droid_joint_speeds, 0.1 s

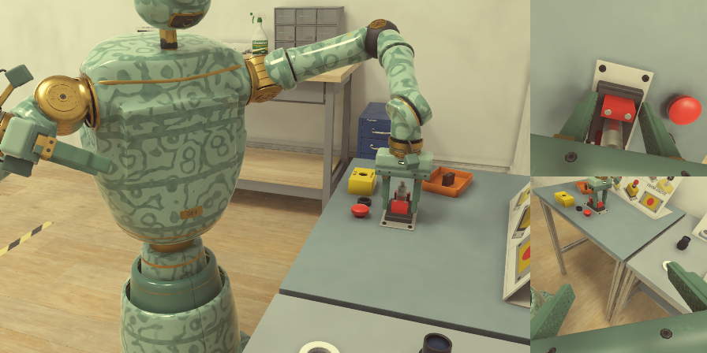R joints 44 58 6 114 -96 105 -87, 451 -266 1100, 24 85 -47, 93 -7 35, 110. L joints -43 126 40 104 -97 78 -37, 501 342 889, 0 1 -100, -80 -60 0, 50. Torso joints 237. Base. Camera 1137 -410 1345, -78 50 -38, 54 84 -2

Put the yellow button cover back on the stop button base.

[-0.02, 0.00, 0.02, 0.01, 0.01, 0.00, 0.00, 0.00, 0.28, 0.01, -0.02, 0.05, 0.08, 0.23, -0.10, 0.55, 0.000, 0.000, 0.000, 0.00]
